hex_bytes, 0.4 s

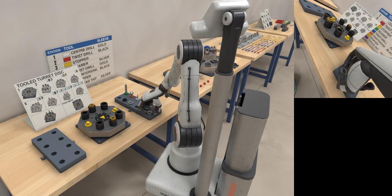R 23 826 1232, 0 100 0, -98 0 21, 13, tips 24 42 153, 25 92 154, 9 62 102, -14 58 91, -30 56 82. Base. Camera 855, 0 50 87, 100 -1 0

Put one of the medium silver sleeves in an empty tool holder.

8027FB7B5800800800FFF80E8547DE8137B17E180080C7B980180C7C08088107D1800800800
